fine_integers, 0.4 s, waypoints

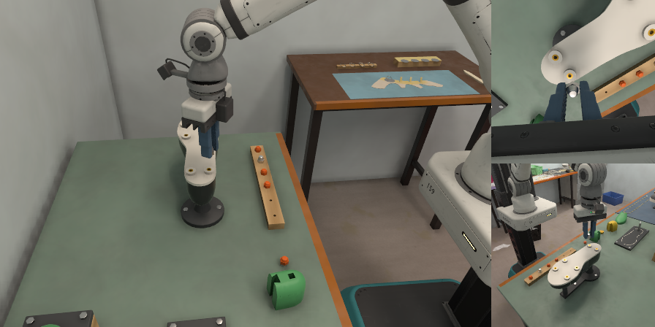R 670 -52 973, 0 -1 -100, -48 -88 1, 17. Camera 666 557 1404, -9 -79 -61, -100 9 2
66983,-5202,97312,30352,-7705,-33,1697

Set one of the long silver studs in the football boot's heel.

67159,-5195,97150,30568,-7085,84,12
